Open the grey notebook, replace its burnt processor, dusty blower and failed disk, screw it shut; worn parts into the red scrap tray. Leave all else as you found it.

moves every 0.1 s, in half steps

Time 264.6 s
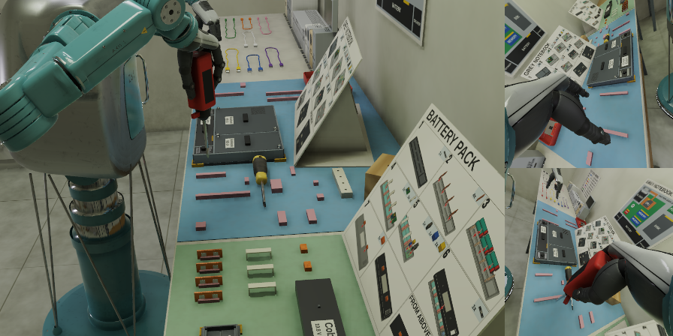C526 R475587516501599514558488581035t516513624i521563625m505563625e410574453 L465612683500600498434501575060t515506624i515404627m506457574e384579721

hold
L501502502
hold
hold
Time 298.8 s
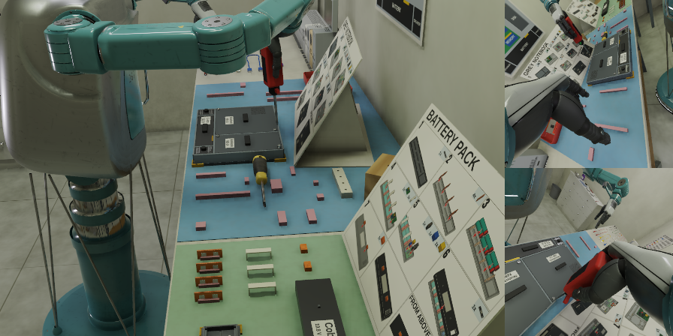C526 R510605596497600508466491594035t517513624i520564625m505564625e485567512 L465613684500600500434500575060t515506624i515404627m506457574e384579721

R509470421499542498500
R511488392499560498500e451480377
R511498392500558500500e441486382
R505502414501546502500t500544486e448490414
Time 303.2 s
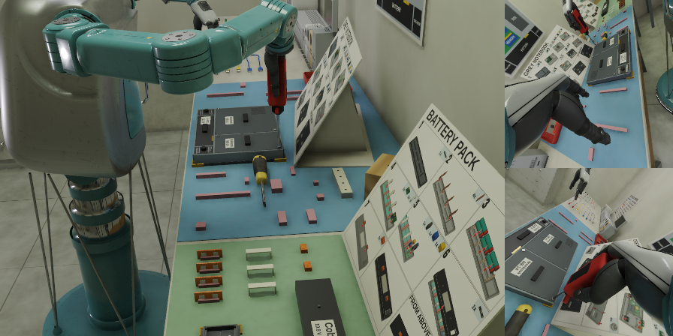C526 R513608570502600509514491599035t515514624i520564625m505564625e471566483 L465613684500600500434500575060t515506624i515404627m506457574e384578721

hold
hold
R500514497
hold
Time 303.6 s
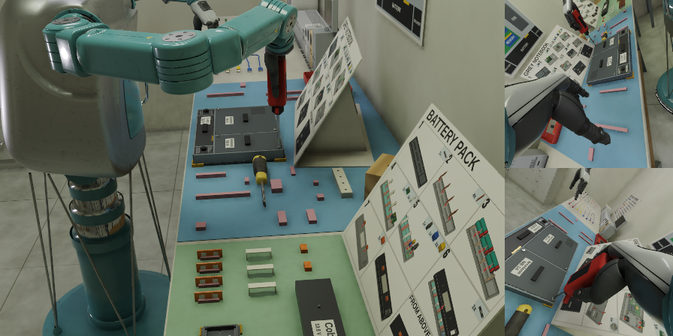C526 R513608570502600509514491599035t515514624i520564625m505564625e471566483 L465613684500600500434500575060t515506624i515404627m506457574e384578721

hold
hold
hold
hold
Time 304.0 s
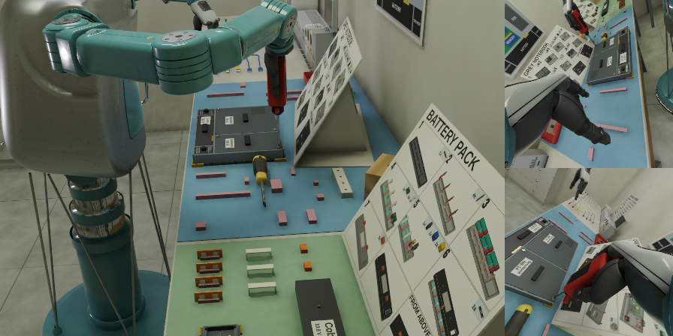C526 R513608570502600509514491599035t515514624i520564625m505564625e471566483 L465613684500600500434500575060t515506624i515404627m506457574e384578721

hold
R503514498
hold
hold
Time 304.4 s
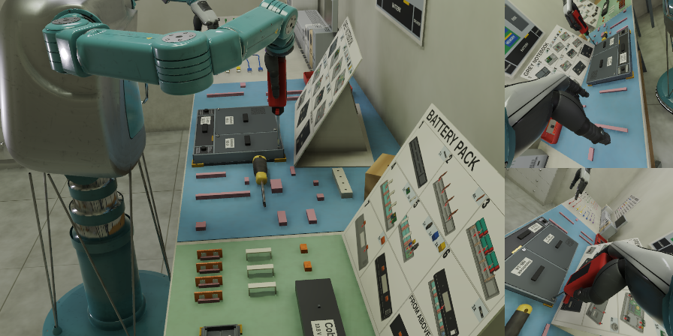C526 R513608570501600509513491599035t514514624i520564625m505565625e471566483 L465613684500600500434500575060t515506624i515404627m506457574e384578721

hold
hold
hold
Rt506543486i500472487
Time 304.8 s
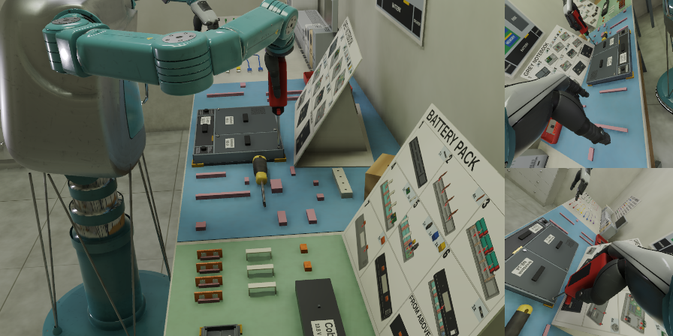C526 R513608570501600509513491599035t510514624i520563625m506566626e471566483 L465613684500600500434500575060t515506624i515404627m506457574e384578721

R503514498
Rt510542487m499481492
hold
hold
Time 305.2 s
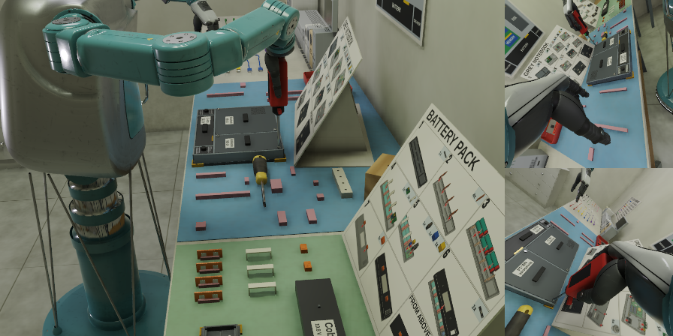C526 R512608570500600510512490599035t508515624i520563625m505567626e471567483 L465613684500600500434500575060t515506624i515404627m506457574e384578721

R503508498498500497500t513542487
R503500498498492497500
R503498498498476497500t514542487
R500498497498458497500
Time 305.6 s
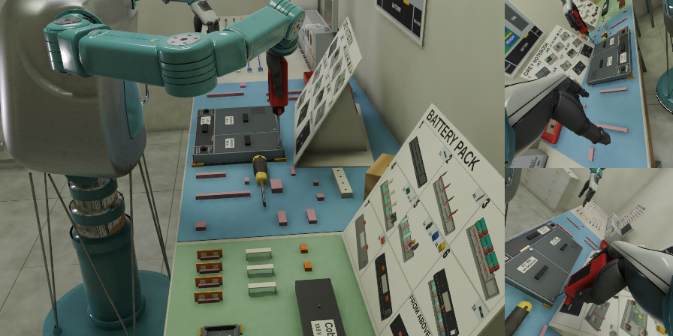C526 R513608570500600509502491600035t511514624i520564625m504566626e473568485 L465613684500600500434500575060t515506624i515404627m506457574e384578721

R498496497498450497500
R496496498499450498500
R497496500498458501500m501485493
R497496500498470501500t502544486m501486494
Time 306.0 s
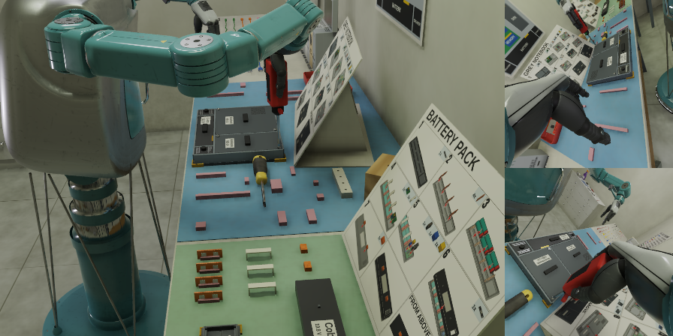C526 R512608570497600509465491593035t519513625i519563625m504563625e477570492 L465613684500600500434500575060t515506624i515404627m506457574e384578721

R497494500497482500500
R499492498497492500500
R500492500498496501500
R500492500498496501500
